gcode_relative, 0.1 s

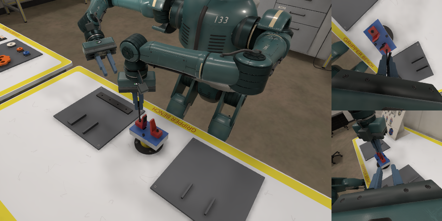R 398 -204 1021, 34 80 -50, 92 -39 0, 25. L 429 -44 966, 0 0 -100, 66 -75 0, 4. Base. Camera 825 345 1459, -60 -42 -68, -59 80 3

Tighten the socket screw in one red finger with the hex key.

T2 G91 G1 X0.0 Y0.0 Z-1.5 A0.0 B0.0 C0.0 S0.4
